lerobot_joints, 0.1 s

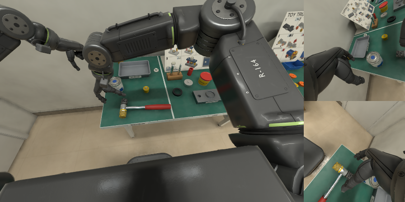R joints 109 2 -102 94 108 -63 3, 392 121 133, -3 -38 -93, 8 92 -38, 81, tips 13 -10 103, 20 88 105, 5 89 105, -9 34 55, -18 33 51. L joints 91 61 -76 101 97 -68 -5, 539 232 202, 0 0 -100, -71 71 0, 38, tips 13 -4 105, 13 -74 106, 5 -36 63, -8 -34 56, -17 -33 50. Torso joints 581. Base. Camera 123 -7 488, 54 -7 -84, -13 -99 0
{"right_j1.pos": 109.3, "right_j2.pos": 1.7, "right_j3.pos": -102.2, "right_j4.pos": 93.9, "right_j5.pos": 107.9, "right_j6.pos": -62.9, "right_j7.pos": 3.2, "right_grip.pos": 100, "right_thumb_x.pos": 12.7, "right_thumb_y.pos": -10.4, "right_thumb_z.pos": 103.3, "right_index_x.pos": 19.8, "right_index_y.pos": 87.8, "right_index_z.pos": 104.5, "right_middle_x.pos": 5.3, "right_middle_y.pos": 89.3, "right_middle_z.pos": 105.3, "right_ring_x.pos": -8.6, "right_ring_y.pos": 34.1, "right_ring_z.pos": 55.5, "right_little_x.pos": -18.3, "right_little_y.pos": 32.5, "right_little_z.pos": 50.5, "left_j1.pos": 91.4, "left_j2.pos": 61.1, "left_j3.pos": -75.7, "left_j4.pos": 100.5, "left_j5.pos": 96.6, "left_j6.pos": -68.4, "left_j7.pos": -5.2, "left_grip.pos": 47, "left_thumb_x.pos": 12.8, "left_thumb_y.pos": -4.4, "left_thumb_z.pos": 104.7, "left_index_x.pos": 13.1, "left_index_y.pos": -73.8, "left_index_z.pos": 105.5, "left_middle_x.pos": 5.2, "left_middle_y.pos": -36.4, "left_middle_z.pos": 62.9, "left_ring_x.pos": -8.3, "left_ring_y.pos": -34.0, "left_ring_z.pos": 55.8, "left_little_x.pos": -17.5, "left_little_y.pos": -32.7, "left_little_z.pos": 50.2, "t1.pos": 581.3, "forward.pos": 0.0, "left.pos": 0.0, "turn_left.pos": 0.0}

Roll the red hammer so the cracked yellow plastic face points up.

{"right_j1.pos": 108.9, "right_j2.pos": 1.5, "right_j3.pos": -103.7, "right_j4.pos": 94.3, "right_j5.pos": 107.4, "right_j6.pos": -61.3, "right_j7.pos": 3.4, "right_grip.pos": 87, "right_thumb_x.pos": 12.7, "right_thumb_y.pos": -2.5, "right_thumb_z.pos": 104.4, "right_index_x.pos": 19.8, "right_index_y.pos": 78.8, "right_index_z.pos": 105.6, "right_middle_x.pos": 5.3, "right_middle_y.pos": 78.9, "right_middle_z.pos": 105.3, "right_ring_x.pos": -8.6, "right_ring_y.pos": 34.2, "right_ring_z.pos": 55.4, "right_little_x.pos": -18.1, "right_little_y.pos": 32.4, "right_little_z.pos": 50.7, "left_j1.pos": 91.7, "left_j2.pos": 61.0, "left_j3.pos": -75.6, "left_j4.pos": 100.4, "left_j5.pos": 96.7, "left_j6.pos": -68.6, "left_j7.pos": -5.1, "left_grip.pos": 47, "left_thumb_x.pos": 12.8, "left_thumb_y.pos": -4.2, "left_thumb_z.pos": 104.7, "left_index_x.pos": 13.0, "left_index_y.pos": -74.0, "left_index_z.pos": 105.5, "left_middle_x.pos": 5.2, "left_middle_y.pos": -36.7, "left_middle_z.pos": 63.3, "left_ring_x.pos": -8.4, "left_ring_y.pos": -34.4, "left_ring_z.pos": 55.5, "left_little_x.pos": -17.8, "left_little_y.pos": -32.8, "left_little_z.pos": 49.4, "t1.pos": 579.3, "forward.pos": 0.1, "left.pos": -0.1, "turn_left.pos": 0.0}
